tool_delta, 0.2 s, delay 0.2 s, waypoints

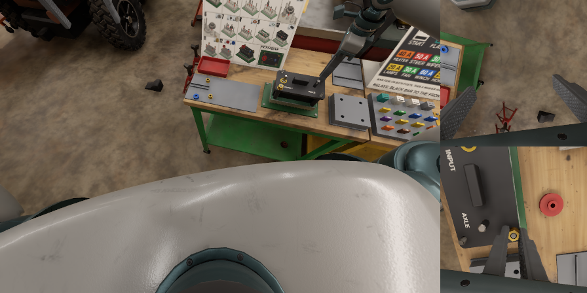R 408 444 469, 0 100 0, 51 1 86, 16. L -370 261 490, 0 100 0, -98 0 -18, 128. Head -10 69. Camera 555, 0 93 36, 100 0 0

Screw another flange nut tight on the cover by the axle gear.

R502500495499500500511 L500500500500500500500 E497497
